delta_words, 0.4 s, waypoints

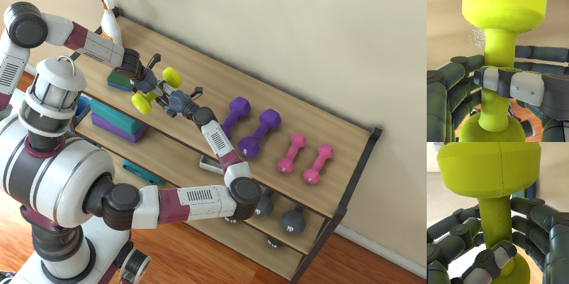R -90 1384 1099, -69 22 69, 25 97 -5, 32, tips 0 -28 145, 23 21 146, 0 21 146, -23 21 146. L -101 1383 1088, 34 90 26, 72 -8 -69, 24, tips 0 20 145, 23 -21 147, 0 -21 147, -23 -18 147. Camera 1877, 6 84 54, 100 -7 0

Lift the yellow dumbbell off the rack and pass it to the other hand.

R left 1 up 1 near 1 tipaway 0 close 7t500508498i500496499m500496499r500495499 L left 1 up 4 near 1 tipaway 0 close 15t500471487i500519493m500519493r500516494
